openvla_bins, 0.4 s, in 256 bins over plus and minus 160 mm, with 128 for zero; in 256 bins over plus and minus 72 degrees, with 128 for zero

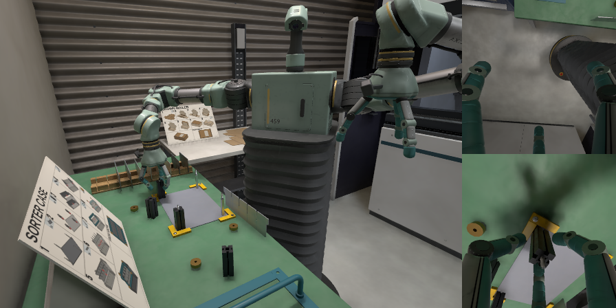R -280 119 973, 8 94 33, 87 -22 43, 45, tips 0 -30 146, 27 15 146, -27 15 146. L 329 -32 548, 3 95 32, -90 -12 42, 142, tips 0 82 147, 71 -41 147, -71 -41 147. Base. Camera 472, -3 -95 -32

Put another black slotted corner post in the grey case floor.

134 100 109 128 130 129 81 128 128 128 128 128 128 128 128 128 128 128 128 128 128 128 255 128 128 128 128 128 128 128 128 128 128 128 128
